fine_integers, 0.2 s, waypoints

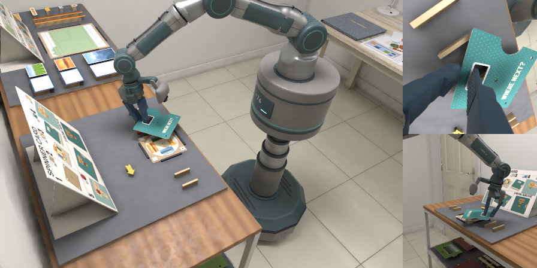R 675 -58 64, -18 19 -97, -73 64 26, 18. Base. Camera 940 913 933, -35 -64 -68, -91 42 7
67451,-5830,6446,12447,-27595,-3787,1757,0,0,0

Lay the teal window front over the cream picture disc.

67933,-2359,6296,15636,-25735,-3379,1336,7,0,0
